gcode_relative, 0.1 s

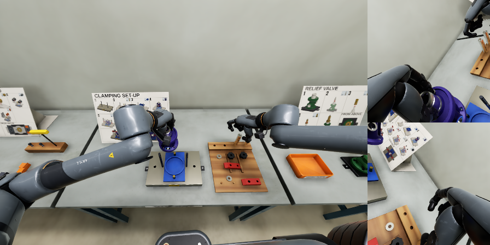R 501 -282 190, 0 0 -100, 89 45 0, 28, tips 17 16 108, 27 77 109, 6 44 75, -13 40 66. L 474 42 273, 15 0 -99, -88 45 -13, 27, tips 16 -25 123, 25 -68 125, 6 -69 125, -14 -42 56. Base. Head -4 47. Camera 130 -5 687, 68 -4 -73, -6 -100 0

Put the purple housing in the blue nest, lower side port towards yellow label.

T1 G91 G1 X0.0 Y0.0 Z0.0 A0.0 B0.0 C0.0 S28.1
T2 G91 G1 X-8.1 Y-4.4 Z-18.9 A0.1 B-0.2 C-1.0 S12.1
